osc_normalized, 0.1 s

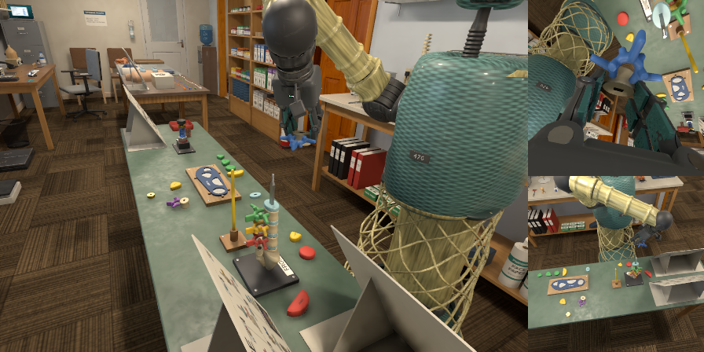R 638 -76 1126, -48 -24 -84, 50 -87 -4, 42. Base. Camera 1103 365 1316, -57 -70 -44, -78 62 3

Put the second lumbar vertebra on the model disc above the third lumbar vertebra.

[0.068, -0.020, 0.016, -0.009, 0.000, -0.216, 0.43, 0.000, 0.000, 0.000]
